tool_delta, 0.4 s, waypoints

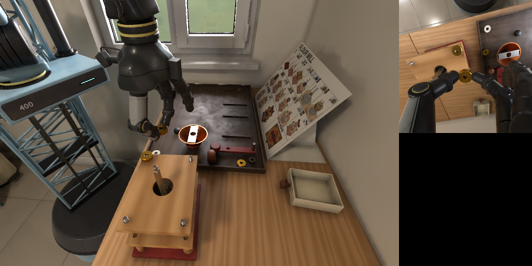R -96 263 330, 0 100 1, 37 -1 93, 25, tips 0 -25 176, 30 95 177, 0 23 178, -30 94 176. Camera 1364, -2 66 75, 100 3 0

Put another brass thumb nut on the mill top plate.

R394373500501499481485t500509497i500500500m500486496r500500500
